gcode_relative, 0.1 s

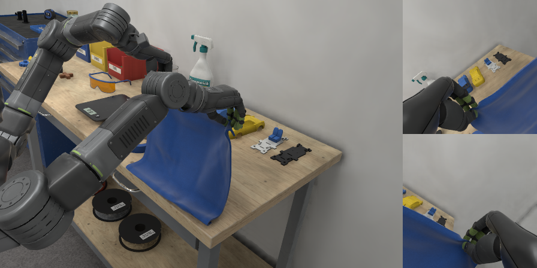R 705 128 231, 39 31 -87, 68 54 50, 0, tips 18 43 123, 21 57 126, 4 51 125, -13 47 122, -27 49 109. L 526 292 240, 14 7 -99, -73 -66 -15, 0, tips 16 -40 124, 23 -54 126, 5 -52 125, -13 -48 122, -28 -49 110. Camera 632 -619 595, 1 88 -47, 100 3 8

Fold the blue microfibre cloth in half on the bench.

T1 G91 G1 X3.0 Y3.6 Z-4.5 A0.0 B0.0 C0.0 S0.2
T2 G91 G1 X3.4 Y3.8 Z-4.4 A0.0 B0.3 C0.6 S0.0
